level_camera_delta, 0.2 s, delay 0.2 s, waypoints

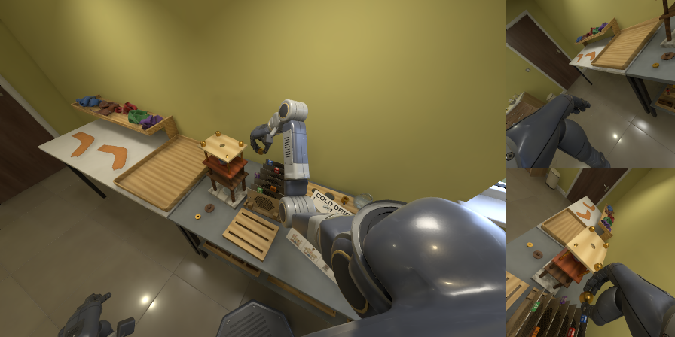R 33 455 551, 8 99 12, -85 0 53, 17, tips 15 29 124, 24 61 126, 6 62 124, -10 42 56, -22 42 51. L -381 606 28, -9 99 10, 67 13 -73, 96, tips 15 12 123, 21 -106 124, 4 -106 125, -13 -107 122, -28 -104 102. Base. Head -26 46. Camera 861, 0 72 70, 100 0 0

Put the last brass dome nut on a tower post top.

R394468495500457500485t503517495i499489497m500494498r500500500l500500500 L500500500t500500500 B500500500
